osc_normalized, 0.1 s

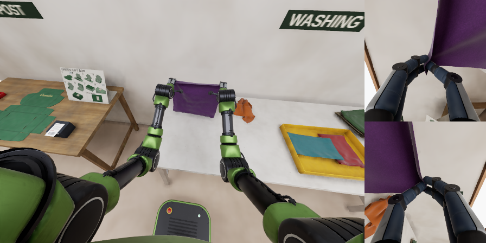R 838 -154 352, 100 -7 -7, 7 -1 100, 0, tips 0 -6 146, 12 4 147, -12 3 147. L 835 173 353, 100 -3 -7, -7 0 -100, 0, tips 0 7 146, 12 -2 148, -12 -4 148. Base. Head 8 52. Camera 110 11 861, 61 9 -79, 14 -99 0

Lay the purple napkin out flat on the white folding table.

[-0.035, -0.001, -0.006, 0.000, 0.000, 0.000, 0.99, 0.000, 0.000, 0.000, 0.000, 0.000, 0.000, 0.000, 0.000, 0.000, -0.034, 0.000, -0.003, 0.000, 0.000, 0.000, 1.00, 0.000, 0.000, 0.000, 0.000, 0.000, 0.000, 0.000, 0.000, 0.000, 0.000, 0.000, 0.000, 0.000, 0.000]
